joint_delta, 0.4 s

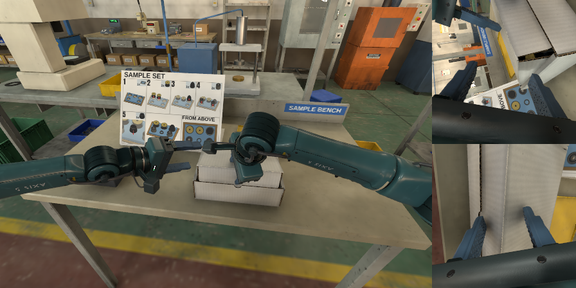R joints 77 20 -78 100 -126 84 -32, 519 3 115, 46 16 -87, 82 29 49, 54. L joints 75 64 -91 115 -116 8 -94, 519 128 151, 61 -73 -32, 4 42 -91, 74. Torso joints 363. Base. Head 7 36. Camera 116 11 487, 81 10 -58, 12 -99 0

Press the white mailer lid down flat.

R507478507454568535471509 B500500500
